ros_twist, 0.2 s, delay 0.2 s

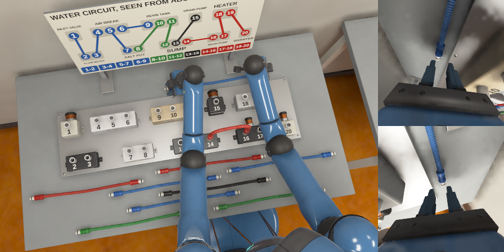R 722 -200 64, 15 -43 -89, 99 0 17, 29. L 716 210 60, 14 41 -90, -99 -2 -16, 29. Base. Camera 270 206 1361, 21 -4 -98, -16 -99 0

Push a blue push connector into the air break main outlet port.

right_twist: {linear: {x: 0.001, y: 0.003, z: 0.004}, angular: {x: 0.00, y: 0.00, z: 0.00}}
right_gripper: {position: 0.029}
left_twist: {linear: {x: 0.006, y: -0.008, z: 0.002}, angular: {x: 0.00, y: 0.00, z: 0.00}}
left_gripper: {position: 0.030}
cmd_vel: {linear: {x: 0.000, y: 0.000}, angular: {z: 0.00}}
